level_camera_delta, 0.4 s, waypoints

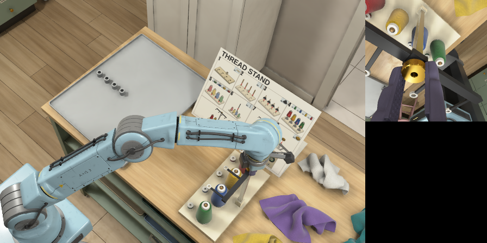R 227 1164 576, 1 100 0, 20 0 -98, 24. Base. Camera 1464, 2 84 54, 100 -2 0

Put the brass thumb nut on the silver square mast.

R496501500500533500476 B500500500
